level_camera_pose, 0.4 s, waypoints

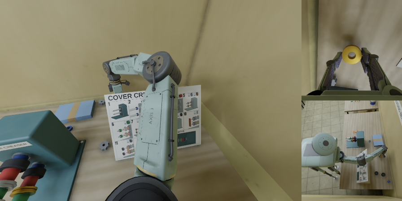R -215 459 539, 0 100 0, 45 0 -89, 53. Base. Head -12 40. Camera 505, 0 64 76, 100 0 0
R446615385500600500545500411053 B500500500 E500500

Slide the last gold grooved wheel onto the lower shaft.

R446614385500600500545500411040
